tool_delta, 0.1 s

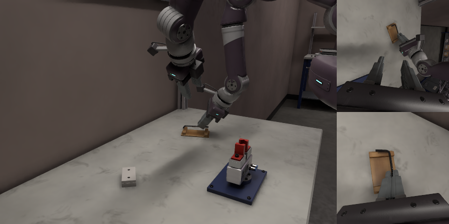R 130 339 960, -43 80 42, 19 -38 91, 4. L 66 154 747, 23 75 62, 61 -60 51, 40. Base. Camera 378, 0 29 96, 100 0 0

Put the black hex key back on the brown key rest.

R498497504500500500496 L500500500 B500500500
